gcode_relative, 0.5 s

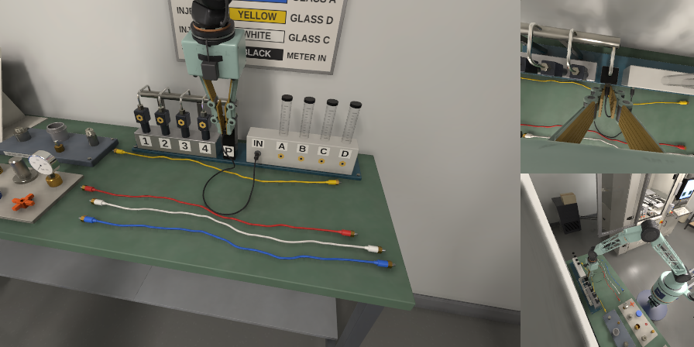R 815 -487 148, 20 0 -98, 0 -100 0, 12. Base. Camera 160 -681 508, 78 11 -61, 16 -99 3

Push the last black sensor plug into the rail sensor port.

G91 G1 X-0.7 Y0.0 Z0.1 A-0.1 B-0.2 C0.4 S24.6
